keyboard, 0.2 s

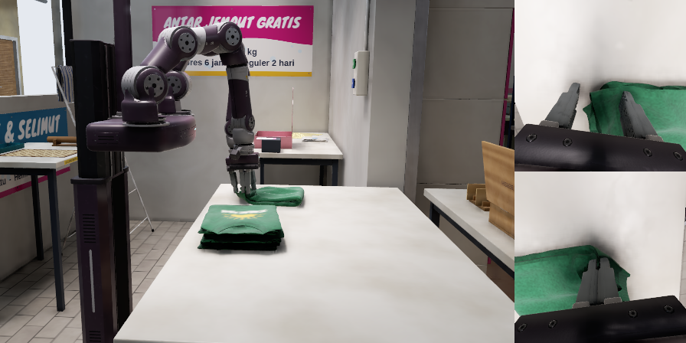R -35 352 1571, 5 100 -1, -99 5 12, 4. L -42 382 1729, 17 98 -4, 96 -18 -23, 58. Base. Camera 400, 0 18 98, 100 -1 0

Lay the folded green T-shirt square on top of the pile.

R> x4 L> d2 s1 l1 x3
